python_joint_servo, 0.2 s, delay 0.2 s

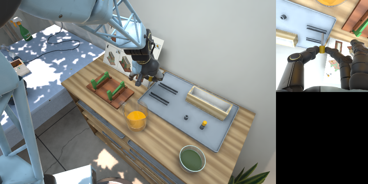R joints 73 16 31 122 -22 24 -76, 494 -435 209, 26 -26 -93, 64 77 -3, 12, tips 0 -19 175, 30 96 176, 0 17 177, -30 95 176. Torso joints 516. Base. Camera -10 -265 756, 62 -13 -78, -25 -97 -4
arm.servo_j([1.267, 0.280, 0.544, 2.133, -0.379, 0.412, -1.327])
arm.gripper.move(0.012)
arm.move_thumb(0.000, -0.019, 0.175)
arm.move_index(0.030, 0.096, 0.176)
arm.move_middle(0.000, 0.017, 0.177)
arm.move_ring(-0.030, 0.095, 0.176)
torso.move(0.516)
base.move(0.000, 0.000, 0.000)

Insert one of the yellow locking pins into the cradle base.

arm.servo_j([1.159, 0.356, 0.612, 2.042, -0.399, 0.574, -1.395])
arm.gripper.move(0.000)
arm.move_thumb(0.000, -0.001, 0.167)
arm.move_middle(0.000, -0.011, 0.164)
